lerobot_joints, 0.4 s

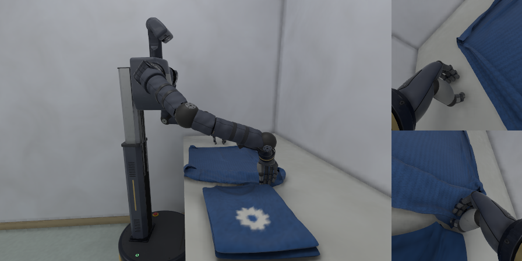R joints 51 42 -62 51 97 -62 -75, 583 -343 18, -5 -13 -99, 36 92 -14, 13, tips 16 32 124, 21 61 125, 4 61 126, -12 62 122, -28 63 109. L joints -15 21 -9 119 1 -66 28, 413 257 16, 0 0 -100, -99 -15 0, 41, tips 15 -19 124, 21 -74 125, 4 -75 125, -12 -75 122, -28 -77 109. Torso joints 802. Base. Camera 378 -1178 447, -9 97 -23, 100 9 -2
{"right_j1.pos": 51.0, "right_j2.pos": 41.6, "right_j3.pos": -62.2, "right_j4.pos": 50.8, "right_j5.pos": 97.4, "right_j6.pos": -61.8, "right_j7.pos": -74.9, "right_grip.pos": 14, "right_thumb_x.pos": 15.6, "right_thumb_y.pos": 32.3, "right_thumb_z.pos": 124.3, "right_index_x.pos": 21.2, "right_index_y.pos": 60.6, "right_index_z.pos": 125.4, "right_middle_x.pos": 4.2, "right_middle_y.pos": 60.6, "right_middle_z.pos": 125.6, "right_ring_x.pos": -12.3, "right_ring_y.pos": 61.6, "right_ring_z.pos": 121.9, "right_little_x.pos": -28.0, "right_little_y.pos": 63.5, "right_little_z.pos": 109.2, "left_j1.pos": -14.7, "left_j2.pos": 21.3, "left_j3.pos": -8.7, "left_j4.pos": 118.6, "left_j5.pos": 1.1, "left_j6.pos": -66.2, "left_j7.pos": 28.4, "left_grip.pos": 42, "left_thumb_x.pos": 15.1, "left_thumb_y.pos": -19.0, "left_thumb_z.pos": 123.6, "left_index_x.pos": 20.7, "left_index_y.pos": -74.5, "left_index_z.pos": 125.1, "left_middle_x.pos": 3.7, "left_middle_y.pos": -74.5, "left_middle_z.pos": 125.0, "left_ring_x.pos": -12.4, "left_ring_y.pos": -75.0, "left_ring_z.pos": 121.7, "left_little_x.pos": -27.7, "left_little_y.pos": -76.6, "left_little_z.pos": 109.4, "t1.pos": 801.8, "forward.pos": 0.0, "left.pos": 0.0, "turn_left.pos": 0.0}

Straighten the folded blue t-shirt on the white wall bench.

{"right_j1.pos": 50.9, "right_j2.pos": 41.5, "right_j3.pos": -62.2, "right_j4.pos": 50.5, "right_j5.pos": 97.4, "right_j6.pos": -61.8, "right_j7.pos": -75.1, "right_grip.pos": 16, "right_thumb_x.pos": 14.8, "right_thumb_y.pos": 31.7, "right_thumb_z.pos": 124.8, "right_index_x.pos": 21.5, "right_index_y.pos": 62.2, "right_index_z.pos": 125.2, "right_middle_x.pos": 3.3, "right_middle_y.pos": 60.6, "right_middle_z.pos": 125.6, "right_ring_x.pos": -12.3, "right_ring_y.pos": 61.6, "right_ring_z.pos": 121.9, "right_little_x.pos": -27.7, "right_little_y.pos": 64.2, "right_little_z.pos": 109.1, "left_j1.pos": -14.6, "left_j2.pos": 21.2, "left_j3.pos": -8.8, "left_j4.pos": 118.9, "left_j5.pos": 0.9, "left_j6.pos": -66.7, "left_j7.pos": 28.3, "left_grip.pos": 39, "left_thumb_x.pos": 15.7, "left_thumb_y.pos": -23.9, "left_thumb_z.pos": 123.1, "left_index_x.pos": 20.7, "left_index_y.pos": -72.0, "left_index_z.pos": 124.6, "left_middle_x.pos": 3.7, "left_middle_y.pos": -73.6, "left_middle_z.pos": 124.4, "left_ring_x.pos": -12.4, "left_ring_y.pos": -73.0, "left_ring_z.pos": 121.7, "left_little_x.pos": -27.7, "left_little_y.pos": -74.6, "left_little_z.pos": 109.4, "t1.pos": 801.7, "forward.pos": 0.0, "left.pos": 0.0, "turn_left.pos": 0.0}
